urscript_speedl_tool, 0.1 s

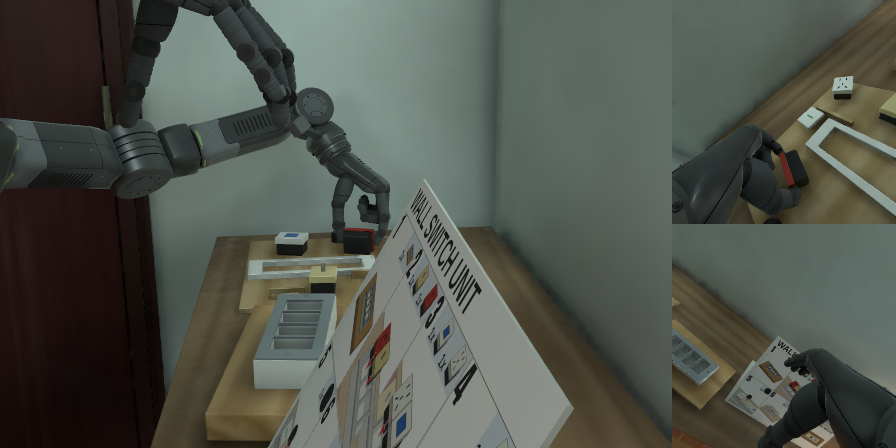R -105 89 683, 0 100 0, 100 0 5, 96, tips 15 -12 123, 21 106 124, 4 106 125, -13 107 122, -28 104 102. L 31 389 1373, -8 98 -20, -95 -1 30, 28, tips 15 -15 124, 15 -73 125, 6 -43 73, -10 -40 64, -21 -39 58. Base. Camera 422, -1 26 97, 100 3 0

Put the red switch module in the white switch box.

speedl(in_tool([0.000, 0.000, 0.000, 0.00, 0.00, 0.00]), a=5) # right
rq_move(0) # right
set_thumb([0.000, 0.000, 0.000]) # right
set_index([0.000, 0.000, 0.000]) # right
set_middle([0.000, 0.000, 0.000]) # right
set_ring([0.000, 0.000, 0.000]) # right
set_little([0.000, 0.000, 0.000]) # right
speedl(in_tool([0.006, 0.000, -0.041, 0.00, 0.00, 0.00]), a=5) # left
rq_move(221) # left
set_thumb([0.006, -0.015, -0.006]) # left
set_index([0.001, 0.010, -0.005]) # left
set_middle([0.000, 0.000, -0.019]) # left
set_ring([0.000, 0.000, -0.014]) # left
set_little([0.002, -0.002, -0.015]) # left
set_base([0.000, 0.000, 0.00])
